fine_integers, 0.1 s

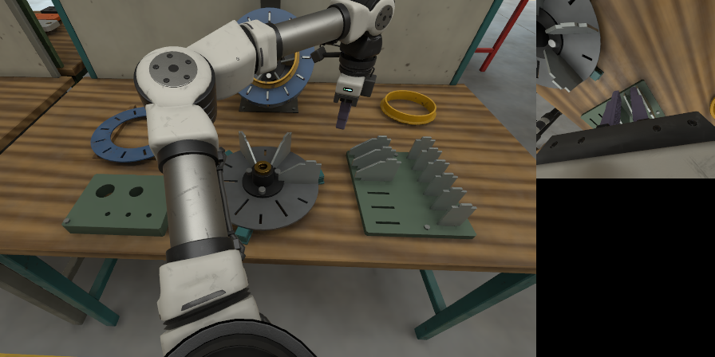R 708 -325 137, -1 0 -100, 80 -60 -1, 18. Base. Camera 247 -21 502, 66 -18 -73, -26 -97 0
70779,-32494,13668,-28081,-13957,60,1778,0,0,0

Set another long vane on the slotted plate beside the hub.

69690,-37689,13668,-27021,-16030,-36,1778,0,-1,0
